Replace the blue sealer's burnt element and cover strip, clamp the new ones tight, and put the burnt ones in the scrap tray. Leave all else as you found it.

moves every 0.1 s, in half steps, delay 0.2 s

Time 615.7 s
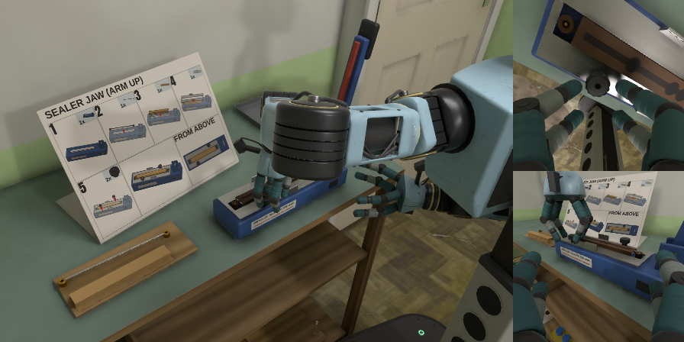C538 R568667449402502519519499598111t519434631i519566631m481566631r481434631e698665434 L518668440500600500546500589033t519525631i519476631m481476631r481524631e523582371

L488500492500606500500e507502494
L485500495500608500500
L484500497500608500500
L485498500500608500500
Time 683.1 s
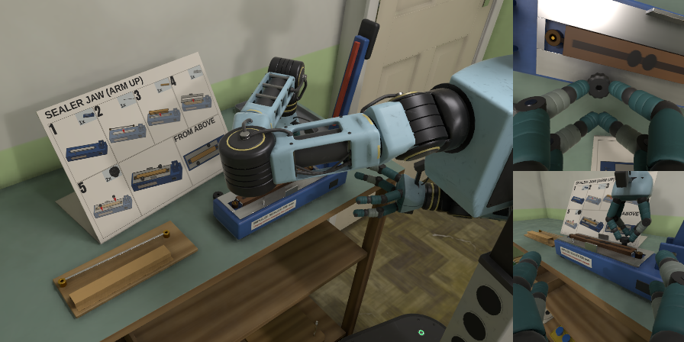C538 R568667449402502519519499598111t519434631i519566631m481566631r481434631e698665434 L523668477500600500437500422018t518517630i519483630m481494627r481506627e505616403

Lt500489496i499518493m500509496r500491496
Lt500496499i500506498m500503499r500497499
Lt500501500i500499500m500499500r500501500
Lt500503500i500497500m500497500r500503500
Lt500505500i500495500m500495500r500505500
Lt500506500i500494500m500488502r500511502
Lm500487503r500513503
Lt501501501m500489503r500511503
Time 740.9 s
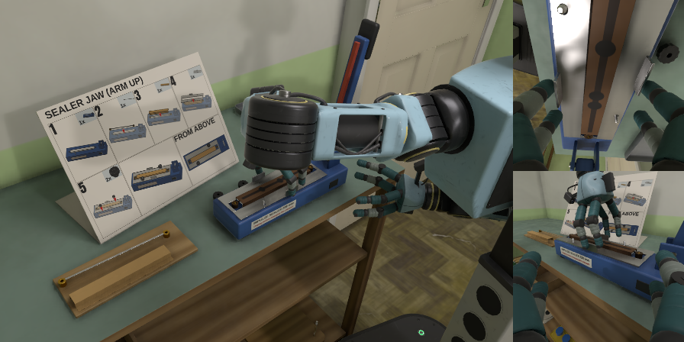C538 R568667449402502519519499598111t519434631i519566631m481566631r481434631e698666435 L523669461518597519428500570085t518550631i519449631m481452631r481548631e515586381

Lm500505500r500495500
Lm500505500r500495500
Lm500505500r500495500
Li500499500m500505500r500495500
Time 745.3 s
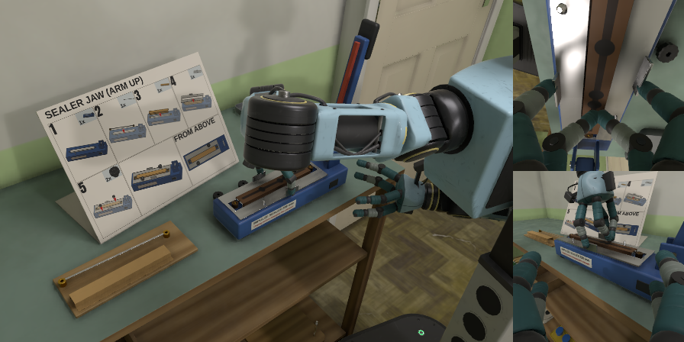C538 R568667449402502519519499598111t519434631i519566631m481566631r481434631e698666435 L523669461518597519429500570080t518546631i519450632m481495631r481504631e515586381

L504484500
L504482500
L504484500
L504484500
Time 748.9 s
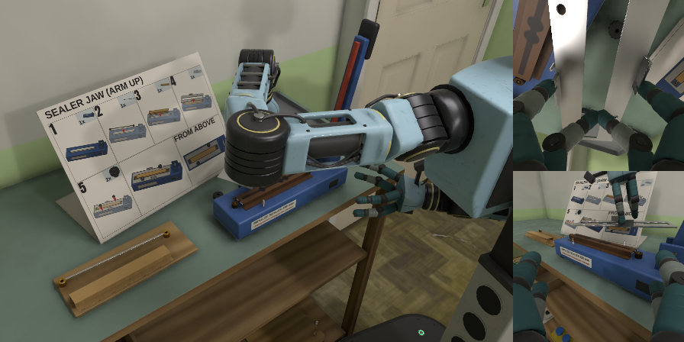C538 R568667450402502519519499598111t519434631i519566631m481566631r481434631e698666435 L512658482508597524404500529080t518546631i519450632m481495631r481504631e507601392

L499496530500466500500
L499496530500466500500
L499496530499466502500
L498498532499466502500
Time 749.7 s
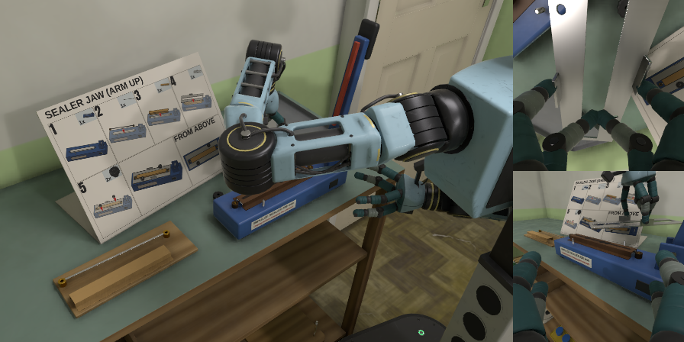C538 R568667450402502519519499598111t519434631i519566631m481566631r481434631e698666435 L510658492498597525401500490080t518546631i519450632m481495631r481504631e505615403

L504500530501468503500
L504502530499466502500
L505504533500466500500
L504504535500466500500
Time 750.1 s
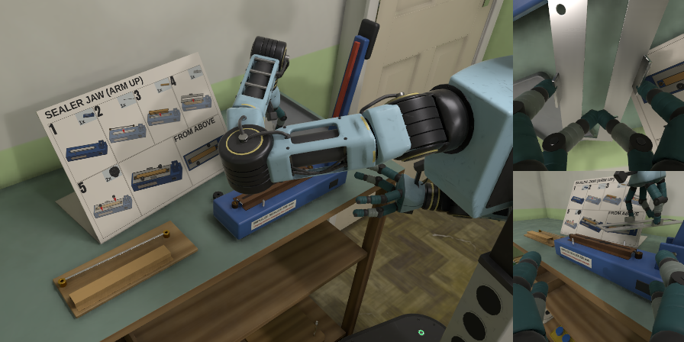C538 R568667450402502519519499598111t519434631i519566631m481566631r481434631e698666435 L510659498493597525404500471080t518546631i519450632m481495631r481504631e505620410

L502504534500468500500
L497504534500468500500
L495504535502470501500
L493506539502472501500
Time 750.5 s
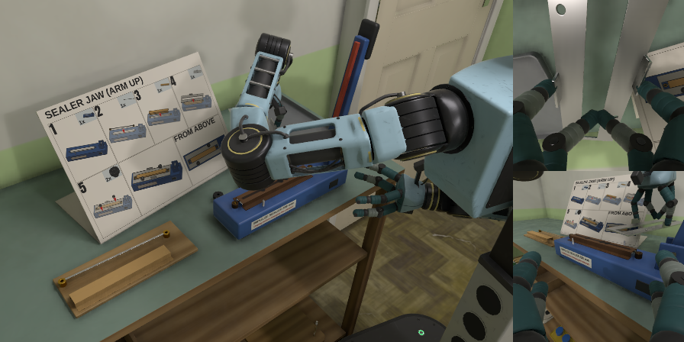C538 R568667450402502519519499598111t519434631i519566631m481566631r481434631e698666435 L510660504488597522412500452080t518546631i519450632m481495631r481504631e506625418

L489508543501476503500
L485510546499480502500
L480512548500482500500i499545492
L477514549500484500500i499545492
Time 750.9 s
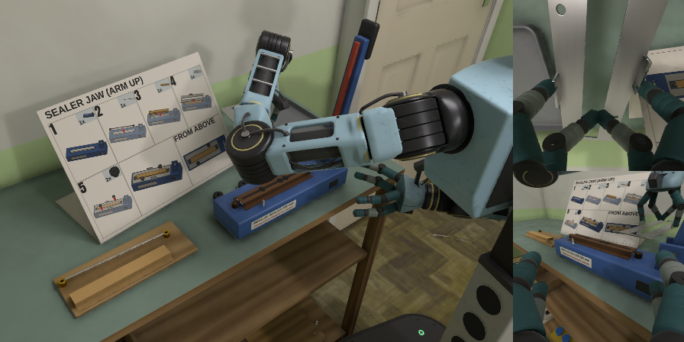C538 R568667450402502519519499598111t519434631i519566631m481566631r481434631e698666435 L508662511484597520422500438080t518546631i519450632m481495631r481504631e508628426

L476518546502486501500i499545492
L477522540502488501500i499545492
L480524533i499545492
L483528527i499545492
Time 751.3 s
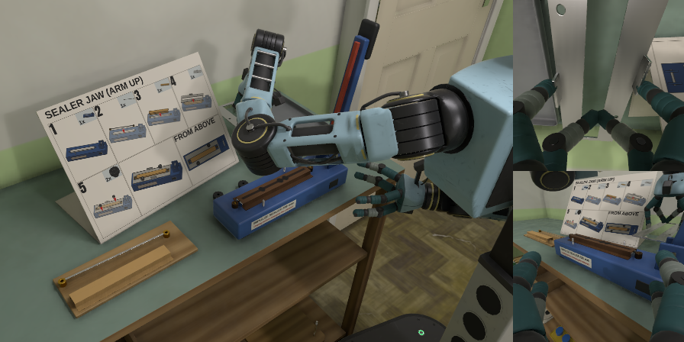C538 R568667450402502519519499598111t519434631i519566631m481566631r481434631e698666435 L504665519482597518428500430080t518546631i519450632m481495631r481504631e511629435

L483530523i499545492
L486530520i499545492
L490520513i499545492
Li499545492
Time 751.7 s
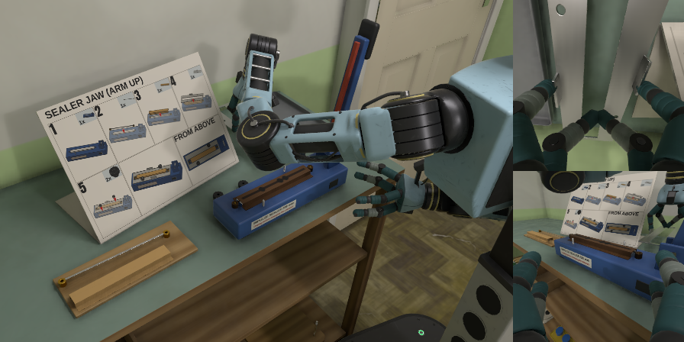C538 R568667450402502519519499598111t519434631i519566631m481566631r481434631e698666435 L500670524482597518431500428080t518546631i519450632m481495631r481504631e513630439

L500500500i499545492
Li499545492
Li499545492
Li498545492
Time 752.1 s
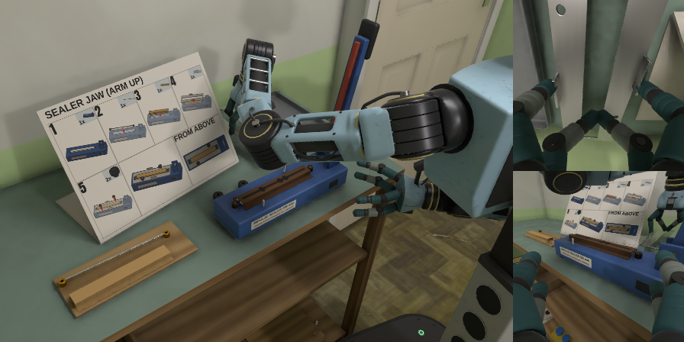C538 R568667450402502519519499598111t519434631i519566631m481566631r481434631e698666435 L498673526482597518431500428080t518546631i519450632m481495631r481504631e514631441

Li498545492
Li498545492
L504500500i498545492
L505506503i498545492
L507514503i498545492
L505520503i498545492
L504522502i498545492
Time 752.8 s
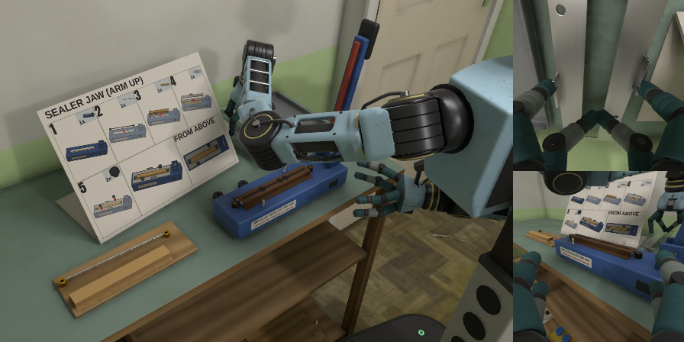C538 R568667450402502519519499598111t519434631i519566631m481566631r481434631e698666435 L499674527482597518431500428080t518546631i519450632m481495631r481504631e514631441

L504524500i498544492
L504522500i498544492
L504522500i498544492
L503516499i498545492
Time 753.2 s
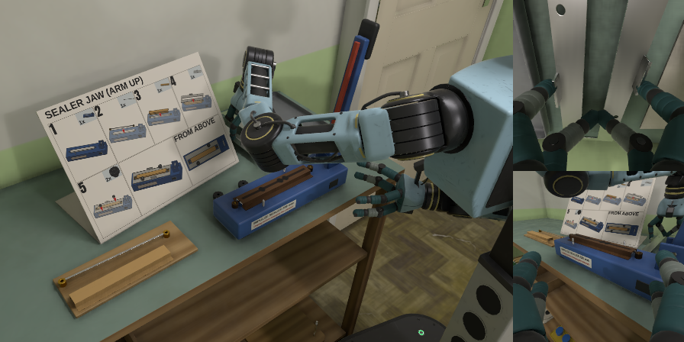C538 R568667450402502519519499598111t519434631i519566631m481566631r481434631e698666435 L499679527482597518431500428080t518546631i519450632m481495631r481504631e515633441

Li498545493
Li498545493
Li498545493
Li498545492
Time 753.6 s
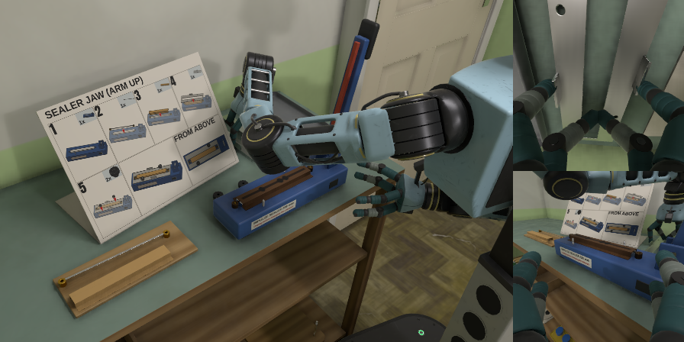C538 R568667450402502519519499598111t519434631i519566631m481566631r481434631e698666435 L499682527482597518431500428080t518546631i519450632m481495631r481504631e516634441

Li498545492
Li498545493
L503496499i498545493
L503498499i498545493
L503500499i498545493
Li498545493
Li498545493
L503498499i498545493
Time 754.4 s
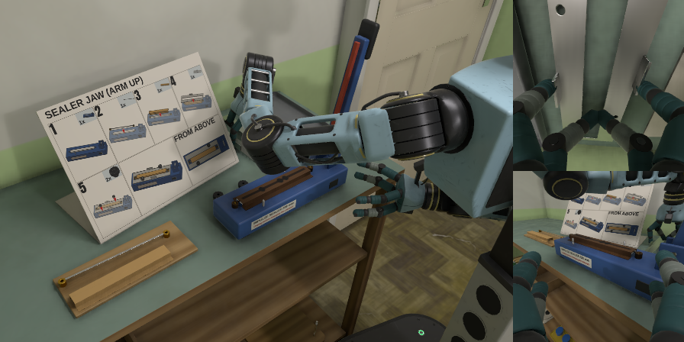C538 R568667450402502519519499598111t519434631i519566631m481566631r481434631e698666435 L499683527482597518431500428080t518546631i519450632m481495631r481504631e516634441

L504500500i498545493
Li498545493
L503500497i498544493
L503500497i498544493
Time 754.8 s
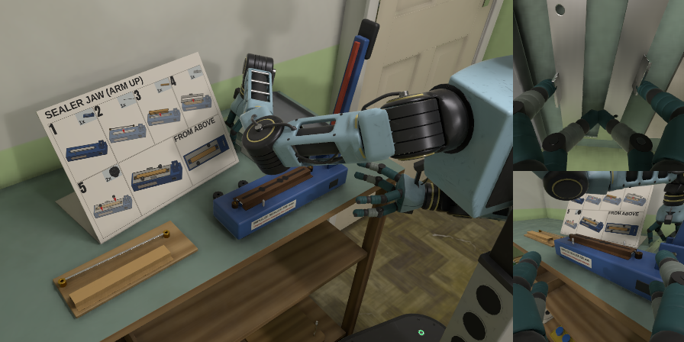C538 R568667450402502519519499598111t519434631i519566631m481566631r481434631e698666435 L499683527482597518431500428080t518546631i519450632m481495631r481504631e516634441

L503502497i498544493
Li498545493
L503496499i498544493
Li498545493
Li498544493
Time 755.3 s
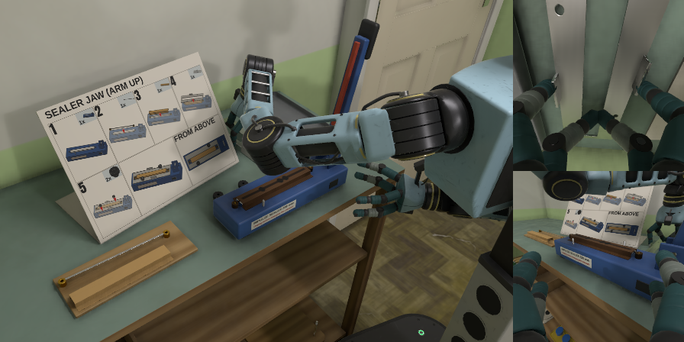C538 R568667450402502519519499598111t519434631i519566631m481566631r481434631e698666435 L499684527482597518431500428080t518546631i519450632m481495631r481504631e516634441

Li498544493
Li498544493
Li498544493
Li498544493
Li498544493
Li498544493
Li498544493
Li498544493
L503498499t500473497i498540494m500533476r500467475
Lt500488500i499519500m500517491r500483491
Lt500501500i500499500m500499500r500501500
Lt500503500i500498500m500497500r500503500
Lt500504500i500496501m500496500r500504500
Lt500512500i500487500m500480500r500519500
Lt500520500i500487500m500459500r500541500
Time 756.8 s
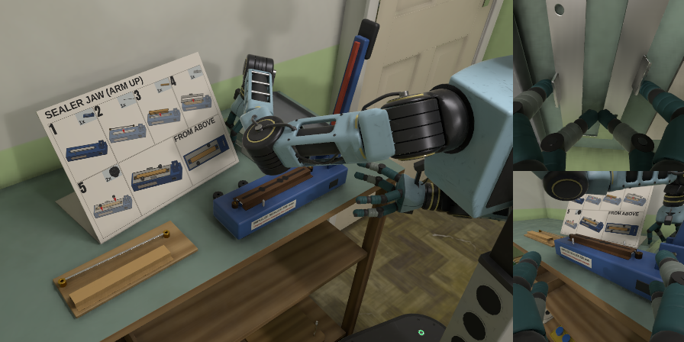C538 R568667450402502519519499598111t519434631i519566631m481566631r481434631e698666435 L499684527482597518431500428085t518548631i519447631m481492631r481507632e516634441

Lt500515500i500491499m500456500r500546500
Lt500504500
Lt500494500i500498499r500518498
Lt500491500
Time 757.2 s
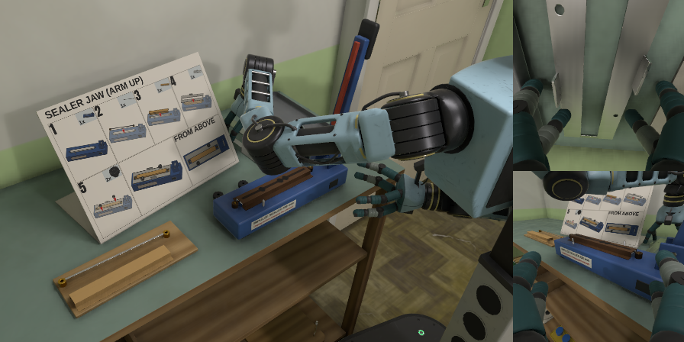C538 R568667450402502519519499598111t519434631i519566631m481566631r481434631e698666435 L499684527482597518431500428112t518566631i519435632m481455633r481545633e516634441

Lt500493500i500498499
Li500498499
Li500498499
hold
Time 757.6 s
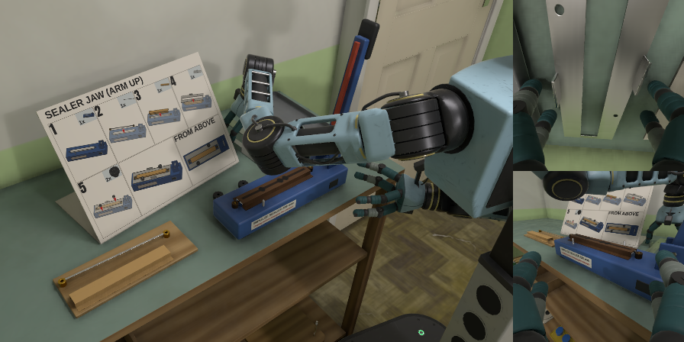C538 R568667450402502519519499598111t519434631i519566631m481566631r481434631e698666435 L499684527482597518431500428106t518556631i519434631m481445631r481556631e516634441

hold
hold
Li500498500
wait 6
Li500500499
hold
hold
hold
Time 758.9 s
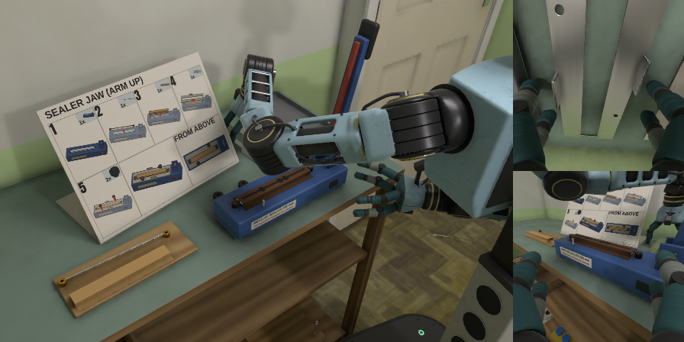C538 R568667450402502519519499598111t519434631i519566631m481566631r481434631e698666435 L499684527482597518431500428107t518556631i519433631m481444631r481556631e516634441

Li500503501
Li500506501
Li500509501
Li500508500
hold
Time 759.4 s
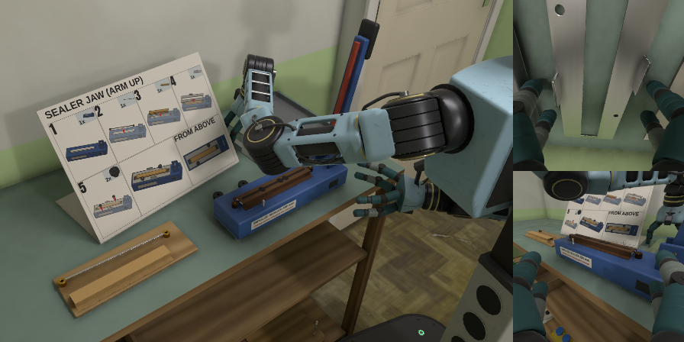C538 R568667450402502519519499598111t519434631i519566631m481566631r481434631e698666435 L499684527482597518431500428103t518556631i519437631m481444631r481556631e516634441

L501494498
L501486498
L501476498
L503468499
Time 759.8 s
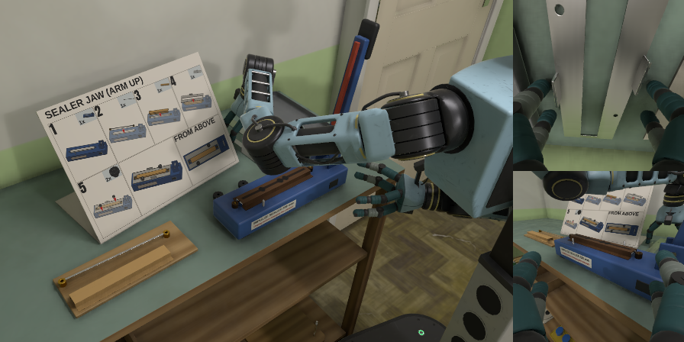C538 R568667450402502519519499598111t519434631i519566631m481566631r481434631e698666435 L499683527482597518431500428097t518556631i519444631m481444631r481556631e516634441

L503468499
L503470499
L503478499
hold
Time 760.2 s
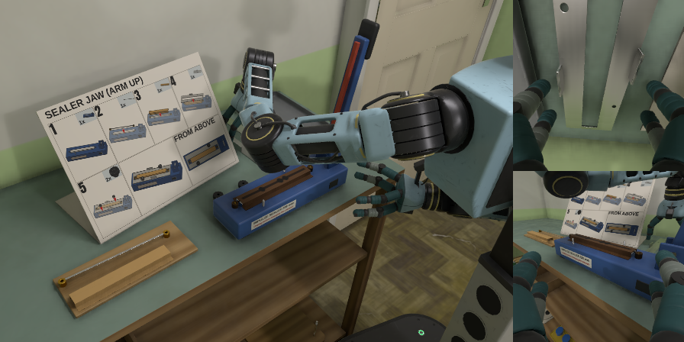C538 R568667450402502519519499598111t519434631i519566631m481566631r481434631e698666435 L499679527482597518431500428097t518556631i519444631m481444631r481556631e515633441

hold
hold
L513482491499502502500t500498500i500502500m500501500r500498500
L523466480499504502500t500490500i500511500m500510500r500490500
L530454470499508502500t500489500i500512500m500511500r500489500
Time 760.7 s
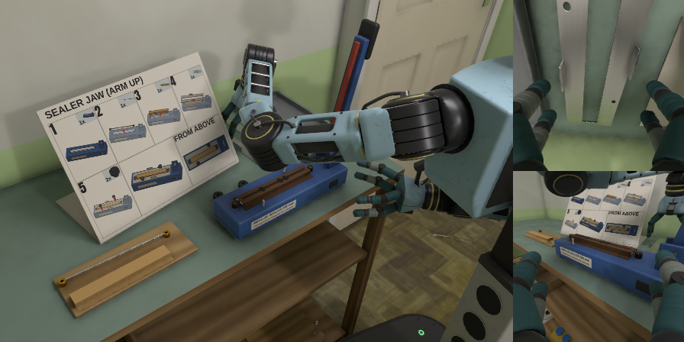C538 R568667450402502519519499598111t519434631i519566631m481566631r481434631e698666435 L499677527482597518431500428097t518556631i519444631m481444631r481556631e515632441

L532454464500512500500t500489500i500512500m500511500r500489500
L533456458500518500500t500489500i500511500m500510500r500489500
L534458456500526500500t500498500i500504500m500503500r500496500
L533460449500530500500t500489499i500518499m500518499r500482499
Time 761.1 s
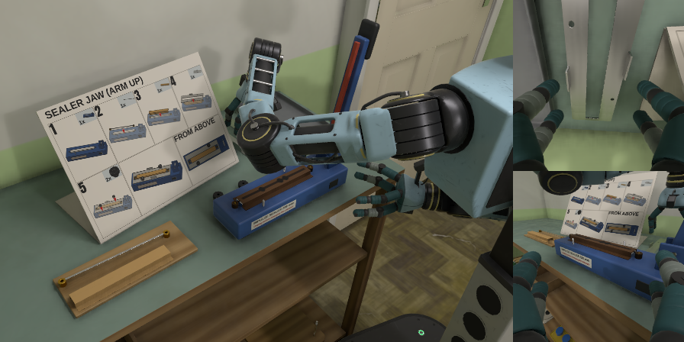C538 R568667450402502519519499598111t519434631i519566631m481566631r481434631e698666435 L503671523481596519428500431075t518546631i519454631m481454632r481546631e513631437

L532462444500534500500t500496500i500505500m500508500r500495500
L529466443500534500500t500495500i500505500m500504500r500495500
L526472444500534500500t500497500i500505499m500505499r500495499
L523480447500536500500t500489498i500516497m500515497r500484497
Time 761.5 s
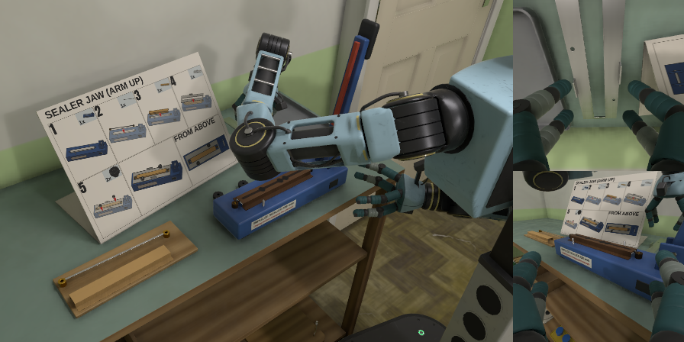C538 R568667450402502519519499598111t519434631i519566631m481566631r481434631e698666435 L508664515484596523418500443053t518536631i519467631m481467631r481533631e509629429

L520486448498538499500t500497500i500501500m500502500r500498500
L515490448498538499500
L513492449501538498500t500503501i500494501m500494501
L509494447501538498500t500501500
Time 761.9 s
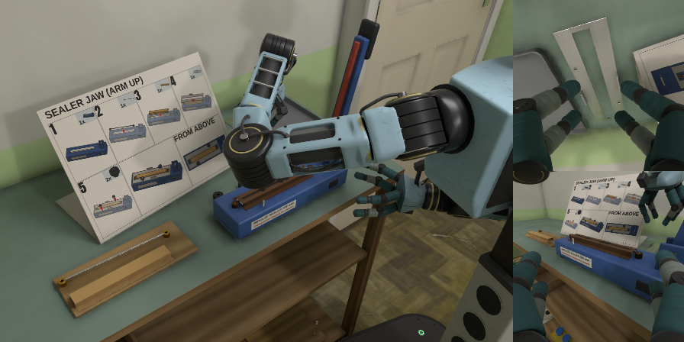C538 R568667450402502519519499598111t519434631i519566631m481566631r481434631e698666435 L512660506488596526408499461037t518529630i519475630m481475630r481525630e506625419

L508494449501540498500t500499500m500499500r500501500
L508494451500540500500
L507494452500540500500i500501500m500502500r500498500
L505494452501538498500i500500501m500501500r500499500
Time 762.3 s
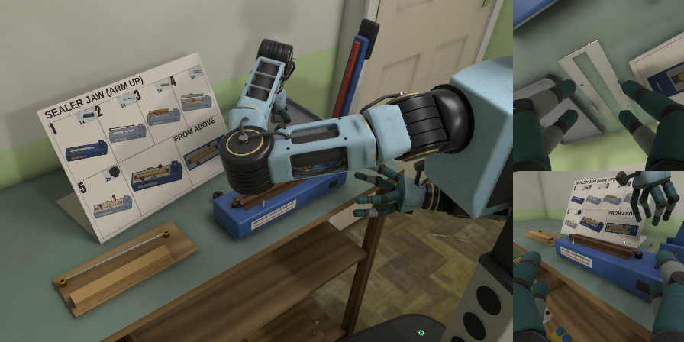C538 R568667449402502519519499598111t519434631i519566631m481566631r481434631e698666435 L514659497495596528402500483046t518531631i519469631m481469631r481531631e505619408

L501494450501538498500t500499500i500501500m500502500r500498500
L501494450501538498500m500500499r500500499
L500494452502538501500i500502500m500502500r500498500
L500496452502538501500i500501500m500499500r500501500
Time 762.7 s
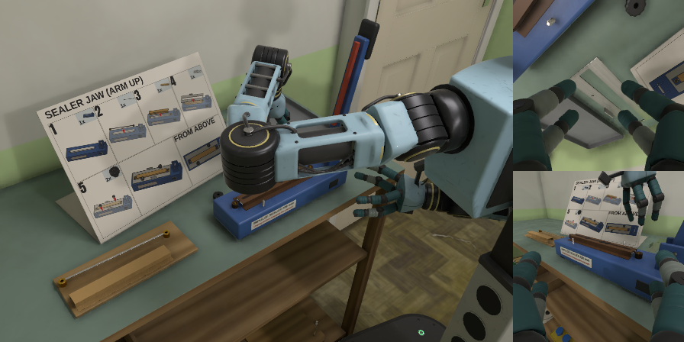C538 R568667450402502519519499598111t519434631i519566631m481566631r481434631e698666435 L515658489502596529400500506044t518530631i519470631m481470631r481530631e505609397

L500498452500538500500t500499500i500502500m500501500r500499500
L503498451501538498500i500499500m500500501r500500501
L505498452501538498500i500502500m500501500r500499500
L507500452501536498500i500500499
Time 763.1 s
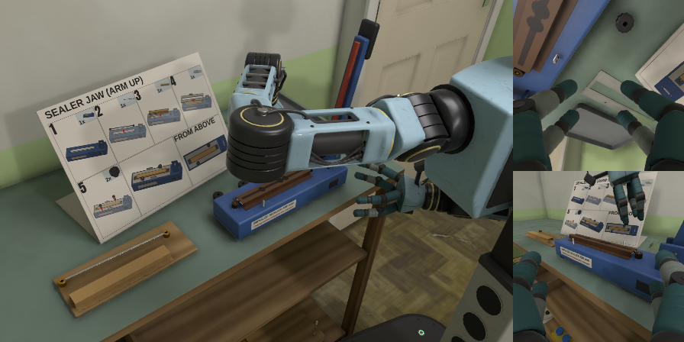C538 R568667449402502519519499598111t519434631i519566631m481566631r481434631e698666435 L515658481508595529404499528042t518530631i519471631m481471631r481529631e508596389

L507502452501536498500t500499500i500502500m500502500r500498500
L508506453501534498500i500499500m500501500r500499500
L509508456501534498500i500501500m500502500r500498500
L509510456501532498500i500500501m500499500r500501500
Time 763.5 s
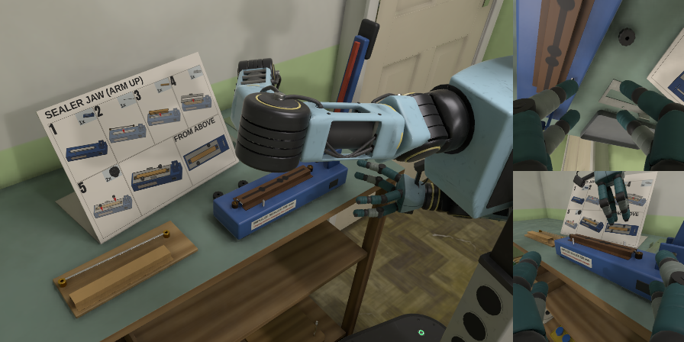C538 R568667449402502519519499598111t519434631i519566631m481566631r481434631e698666435 L515658473515595527412500548041t518529631i519472631m481472631r481528631e512588384

L509512458501532498500t500499500i500501500m500501500r500500499
L509514458501530498500m500499500r500501500
L508514460501530498500i500502500m500502500r500498500
L508514460501528498500i500501500m500501500r500499500
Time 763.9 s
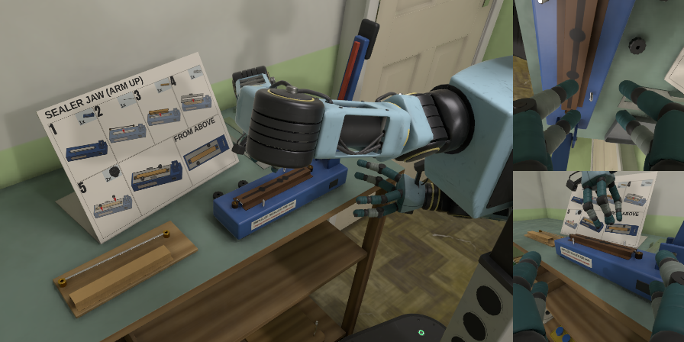C538 R568667449402502519519499598111t519434631i519566631m481566631r481434631e698666435 L517660465521595525424500564040t518528631i519472631m481472631r481528631e516584380

L508512464500526500500
L506508474500518500500
L504504486
hold
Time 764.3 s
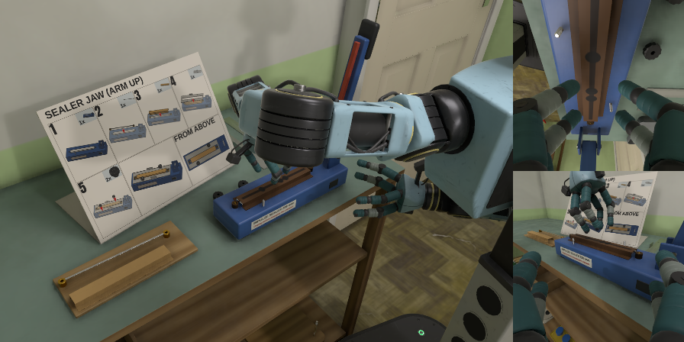C538 R568667449402502519519499598111t519434631i519566631m481566631r481434631e698666435 L518662458526594522435500576038t518527631i519473631m481473631r481527631e519582377

hold
hold
L502508501
L502516501
L502522501
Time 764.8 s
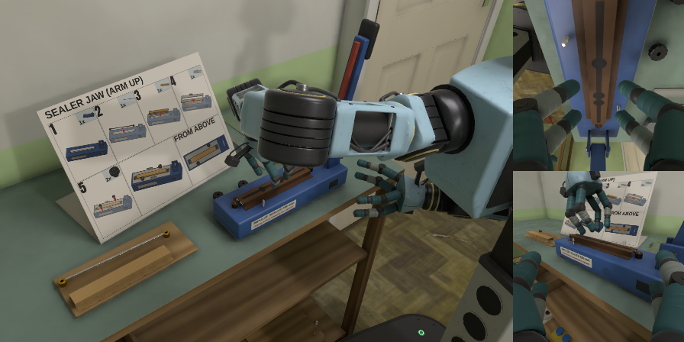C538 R568667449402502519519499598111t519434631i519566631m481566631r481434631e698666435 L518663456527594521439500579038t518527631i519473631m481473631r481527631e519581377

L502524501
L502524501
L502522501
L500514500
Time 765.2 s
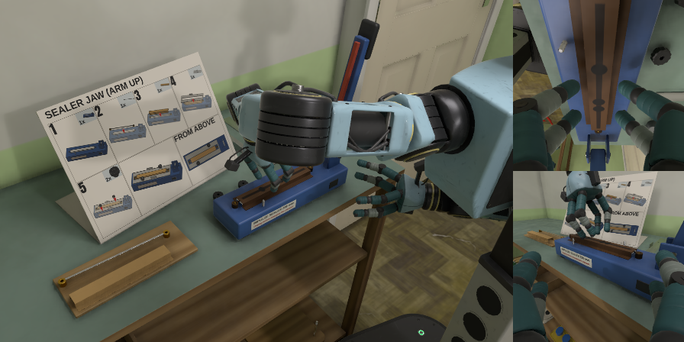C538 R568667449402502519519499598111t519434631i519566631m481566631r481434631e698666435 L518666456527594520439500579038t518527631i519473631m481473631r481527631e518582378

hold
hold
hold
Lt500495500i500505500m500505500r500496500
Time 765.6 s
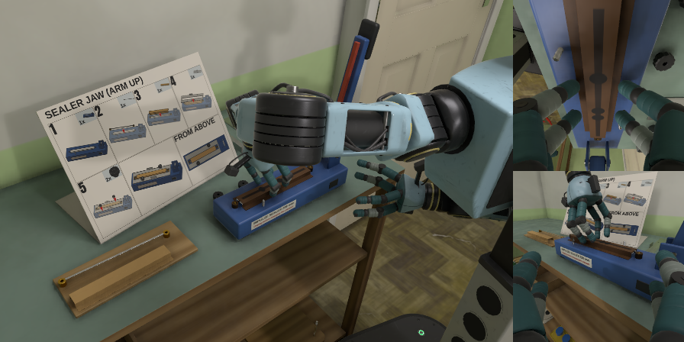C538 R568667449402502519519499598111t519434631i519566631m481566631r481434631e698666435 L518669456527594520439500579038t518527631i519473631m481473631r481527631e517583378

hold
Lt500495500i500505500m500505500r500496500
Lt500495500i500505500m500505500r500496500
Lt500495500i500505500m500505500r500496500
Lt500495500i500505500m500505500r500496500
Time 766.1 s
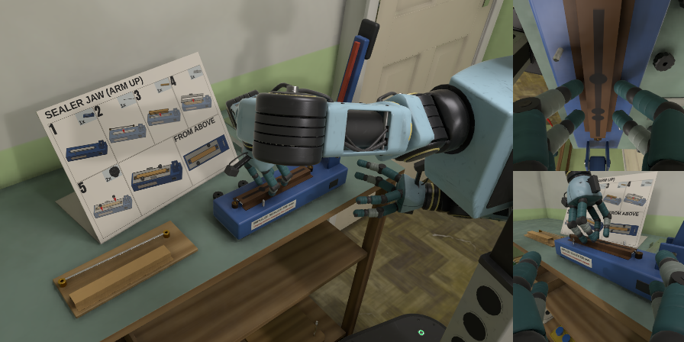C538 R568667449402502519519499598111t519434631i519566631m481566631r481434631e698666435 L518669456527594520439500579029t518523631i519478631m481478631r481523631e517583378

Lt501500500i500500499m500505500r500496501
L503500499i500500499m500505500r500496500
Lt500501499m500505500r500496500
Lm500505500r500495500
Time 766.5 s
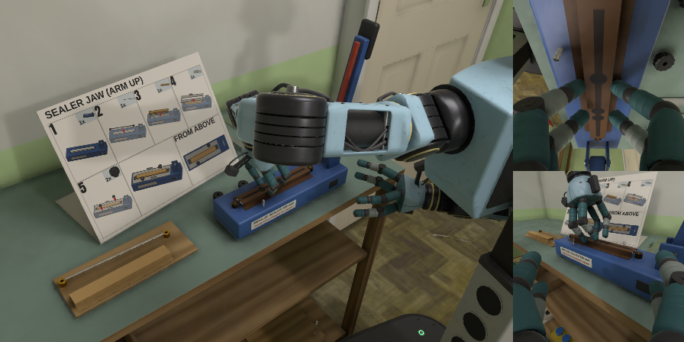C538 R568667449402502519519499598111t519434631i519566631m481566631r481434631e698666435 L518669456527594520439500579024t518520632i519479632m481483631r481519631e517583378

Lm500505500r500495500
Lm500505500r500495500
Lm500505500r500495500
Li500499500m500505500r500495500
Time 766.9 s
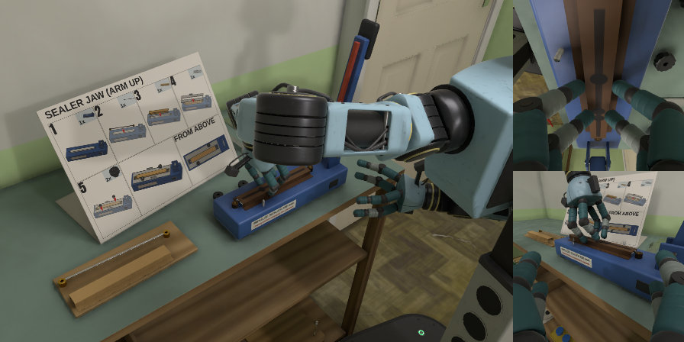C538 R568667449402502519519499598111t519434631i519566631m481566631r481434631e698666435 L518670456527594521439500579026t519521631i519479631m481489631r481514631e517583378

Lm500505500r500495500
Lr500495500
Li500501500m500502499r500499499
Lt500495499i500508498m500508496r500493496
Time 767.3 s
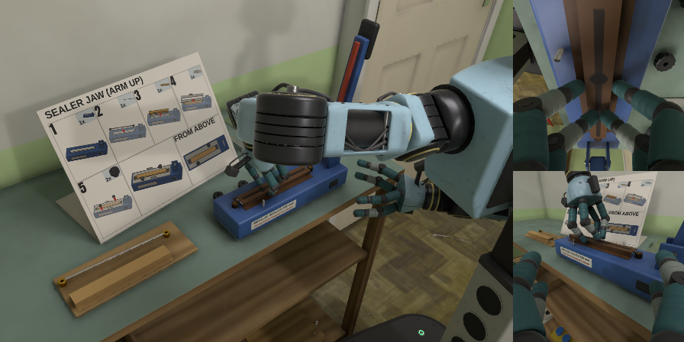C538 R568667449402502519519499598111t519434631i519566631m481566631r481434631e698666435 L518670456527594520439500579026t518521631i519478631m481494631r481509631e517583378

Lt500496500i500504500m500502499r500496499
Lt500501500i500501500r500499499
Lt500497499i500506498m500507497r500493497
Lt500493497i500513495m500514493r500487493
Lt500490496i500516494m500517491r500484492
Lt500490497
hold
L502498501
L502496501
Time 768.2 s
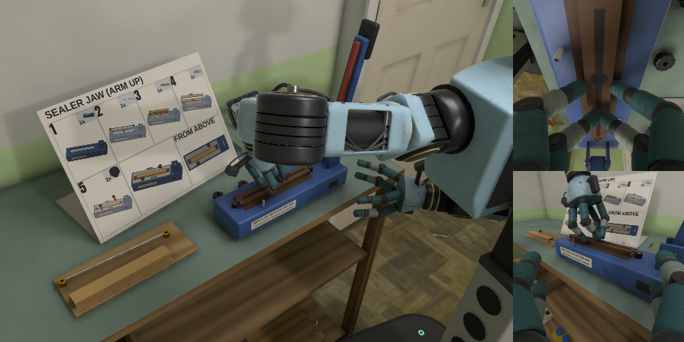C538 R568667449402502519519499598111t519434631i519566631m481566631r481434631e698666435 L518669456527594521439500579021t518519630i519481630m481496631r481507630e517583378

L502492501
L503488499t500495499i500510497m500512494r500488495
L502486501t500499500i500503500m500511495r500489496
L501482503t500498499i500504499m500512494r500488495
L501478503t500497499i500505499m500514494r500486494
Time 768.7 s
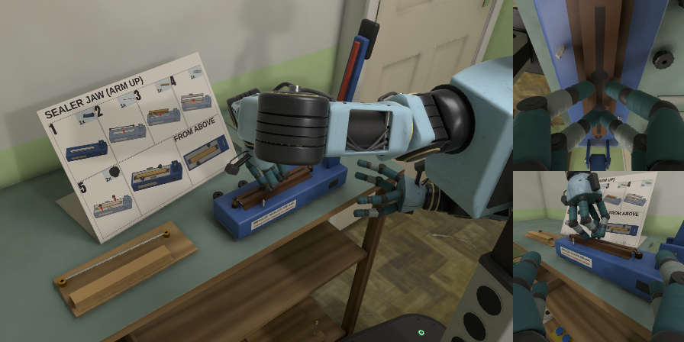C538 R568667449402502519519499598111t519434631i519566631m481566631r481434631e698666435 L518668456527594520439500579010t518514629i519488628m481496631r481507630e517583378

L504474502t500496499i500506498m500515493r500485493
L503472499m500515492
L503470499i500507497
L501476498m500516491
